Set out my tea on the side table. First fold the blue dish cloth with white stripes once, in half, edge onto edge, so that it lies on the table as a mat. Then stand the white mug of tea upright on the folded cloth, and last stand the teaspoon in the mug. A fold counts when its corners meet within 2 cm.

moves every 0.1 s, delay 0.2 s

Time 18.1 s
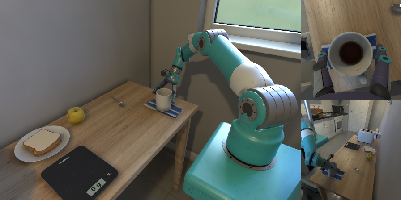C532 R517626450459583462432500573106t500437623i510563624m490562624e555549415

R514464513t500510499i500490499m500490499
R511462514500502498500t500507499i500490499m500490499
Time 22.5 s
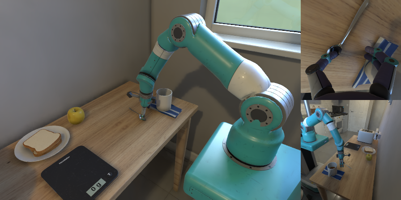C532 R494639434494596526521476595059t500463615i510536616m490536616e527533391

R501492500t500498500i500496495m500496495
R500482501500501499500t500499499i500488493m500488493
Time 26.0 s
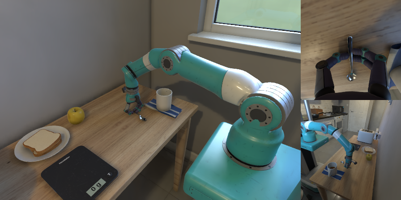C532 R479644440500600500576500565005t500489608i510509610m490509610e521559398

Rt500510492i500492494m500492494
Rt500517487i500488490m500487490
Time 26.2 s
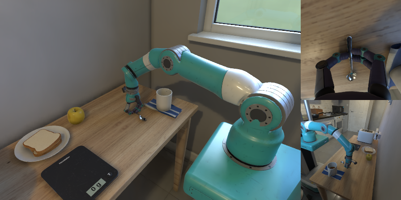C532 R479644440500600500576500565005t500489609i510507610m490508610e521558398

Rt500516488i500488491m500487491
R500500500t500515491i500486490m500485491
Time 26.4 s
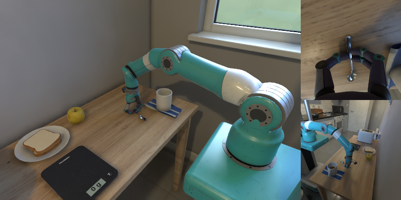C532 R479644440500600500576500565003t500490607i510506609m490507609e521558398

Rt500514492
R500498500i500485489
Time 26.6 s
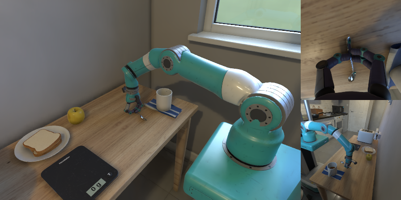C532 R479644439500600500576500565000t500492605i510507609m490507608e521558398

R500496500i500485488
R499494500
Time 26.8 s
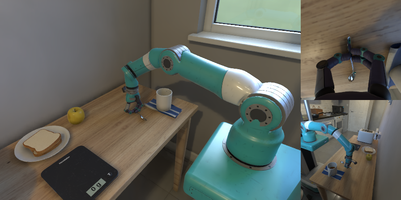C532 R479644439500600500576500565000t500493606i510507610m490507608e521558398

R499491501
R500485501
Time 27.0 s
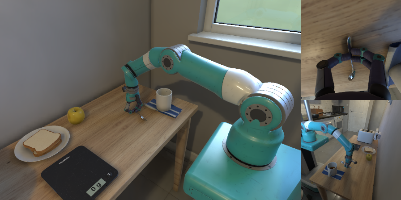C532 R479643439500600500576500565000t500493606i510507610m490507609e521558398

R500480500
R500478500
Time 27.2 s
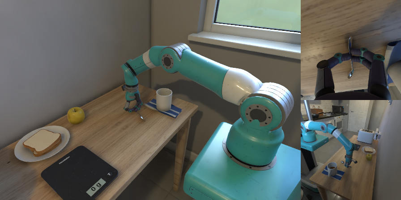C532 R479640440500600500576500565000t500493606i510507610m490506610e521557398

R500480500
R500487500t500512492i500484487m500486488
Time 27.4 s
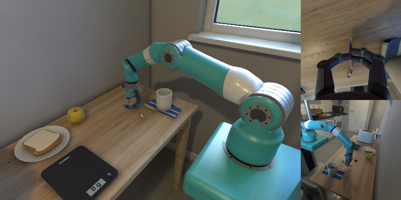C532 R479636439500600500576500565000t500494606i510506610m490506610e522554397

hold
hold
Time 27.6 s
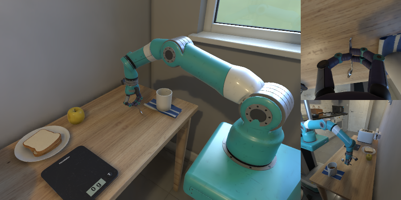C532 R479632440500600500576500565000t500494606i510506610m490506610e522551397

hold
R507493498495494504500
R515485497490489509500
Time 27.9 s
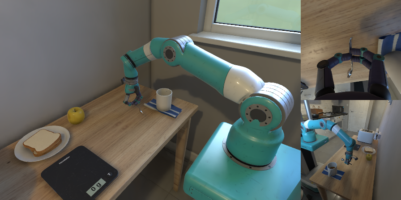C532 R479632440500600500576500565000t500494606i510506610m490506610e522550396

R520479496488486512500t500512493
R520478496487485514500
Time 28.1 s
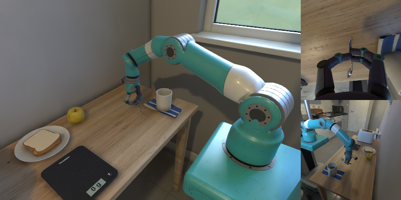C532 R480630439497600496572505569000t500494606i510506610m490506610e523549397

R518478496489484516500
R517478498491485518500
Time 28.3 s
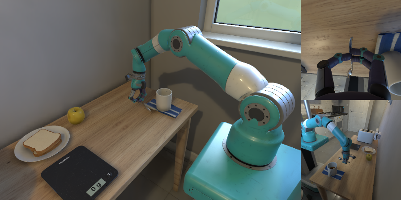C532 R485625438488598486564518575000t500494606i510506610m490506610e528543399

R516478499494486520500
R514478501496487522500
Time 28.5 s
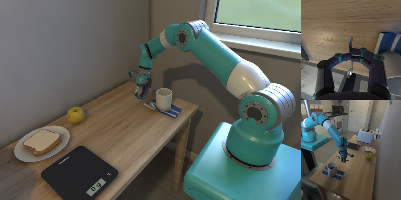C532 R488621437478595478552531580000t500494606i510506610m490506609e533539401

R513479503499488523500t500511494i500484486m500485487
R512480505501490523500
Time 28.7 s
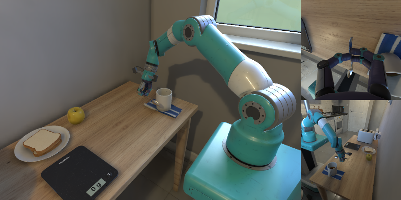C532 R491616437467590471539541583000t500494606i510506610m490506609e538536402

R512480507504492523500
R512480509507493523500
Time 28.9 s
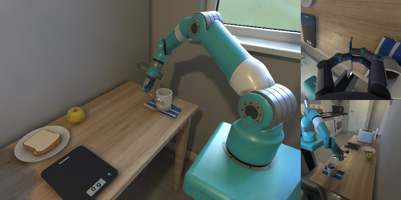C532 R493612437458585469529545584000t500493606i510506609m490506609e543533403

R513481511510495523500
R513482513512496522500
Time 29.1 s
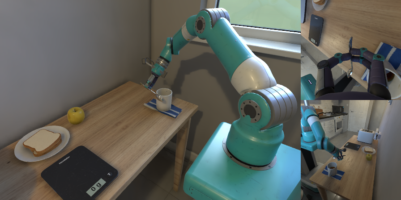C532 R496607439443576468513546588000t500493606i510506609m490506609e548531404

R514482514515498520500
R515482515517499519500
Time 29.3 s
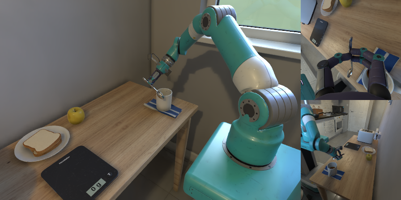C532 R498603441432568472503540591000t500493606i510506609m490506609e553529404

R517482516518501518500
R517483518518502516500
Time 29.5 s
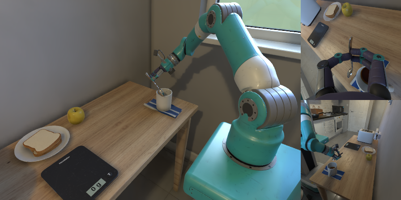C532 R501599445423561479497530595000t500493606i510506609m490506609e557527405

R516485517517503515500t500511495
R514488514513504513500t500509497i500485487m500487489
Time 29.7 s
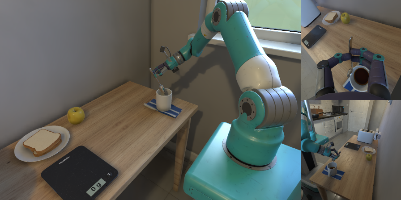C532 R504595448416553487495516599000t500493606i510506609m490506609e561526404

R509493508508503508500t500507498i500487488m500488490
R503497503t500505499i500488489m500490491
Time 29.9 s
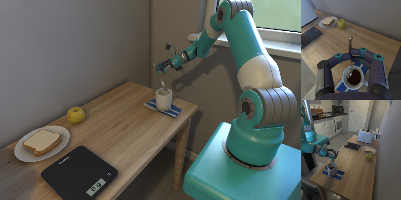C532 R507592452411545495497504600000t500493606i510506609m490506609e564525404

Rt500503501i500490491m500492493
Rt500501500i500493493m500494494
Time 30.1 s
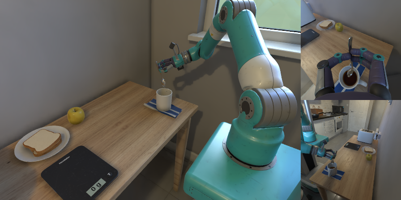C532 R509590453409541499498500600000t500493607i510506609m490505609e566525404

Rt500500501i500495495m500496496
Rt500501498i500499499m500500501
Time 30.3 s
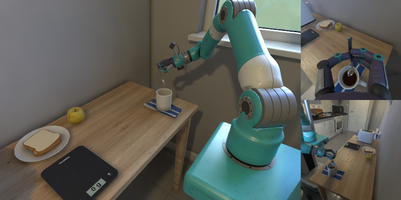C532 R509590453409541499498500600000t500492608i510505608m490505608e567525404

R500508498501499500500
R501521495503498500500
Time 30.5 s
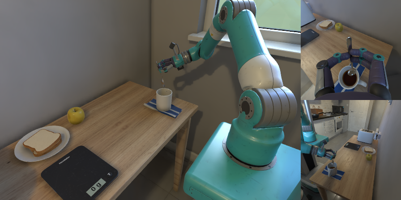C532 R509590453409541499498500600000t500491608i510505607m490504607e566525404

R502533494505497500500t500502499i500498499m500499499
R502539493506497500500
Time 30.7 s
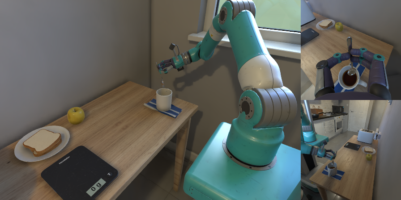C532 R509593453409541498497498600000t500491607i510506609m490505608e566525405

R502539493506497500500
R502536494505498500500
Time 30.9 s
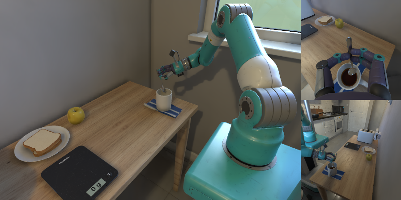C532 R509598452409541498496496600000t500491607i510506609m490505608e566528407

R501530497503499500500
R501524498
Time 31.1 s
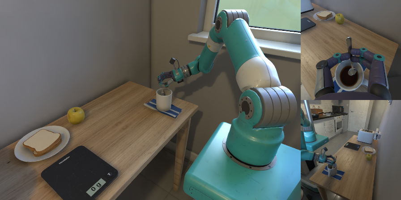C532 R510608450409541498493490599000t500491607i510506609m490505608e566533410

R500516499
R500507500
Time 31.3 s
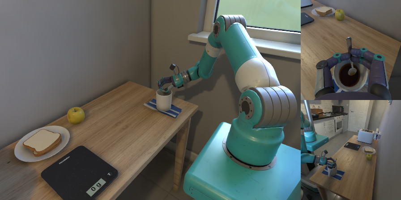C532 R510614449409540498493489599000t500491607i510506609m490505608e566537412

hold
hold
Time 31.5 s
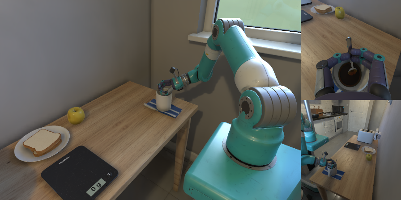C532 R510617449409541498493489599000t500491607i510506609m490505608e566540413

hold
hold
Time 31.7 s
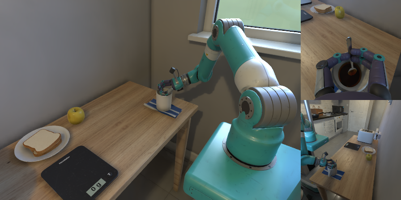C532 R510617449409541498493489599000t500491607i510506609m490505608e566540414

hold
R500499500t500501500i500498499m500499500
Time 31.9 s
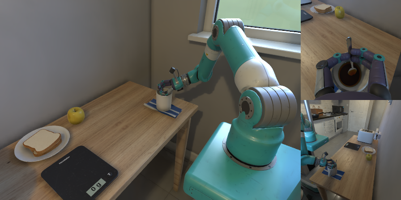C532 R510617449409541498493489599000t500491607i510506609m490505608e566540414

Rt500501500i500499500m500499500
R500498500t500499500i500501500m500501500
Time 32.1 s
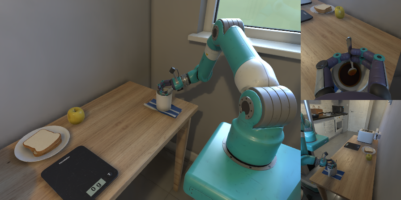C532 R510617449409541498493489599000t500491607i510506609m490505608e566540413

Rt500497500i500503500m500503500
R500498500t500495500i500505500m500505500
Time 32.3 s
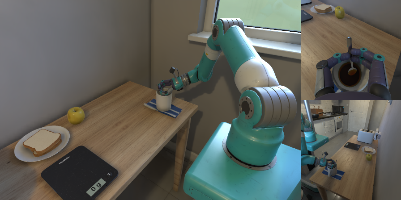C532 R510617449409541498493489599000t500491607i510506609m490505608e566540413

R501497500t500492500i500509500m500510500
R508491500t500485502i500516500m500519500
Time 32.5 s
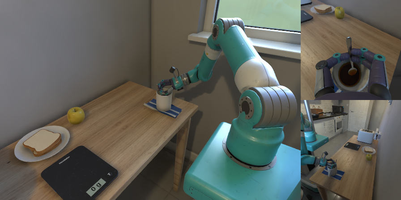C532 R510617449409541498493489599003t500490607i510508609m490507608e566539413

R516484500t500481503i500522503m500527502
R523477501t500481508i500526512m500529512
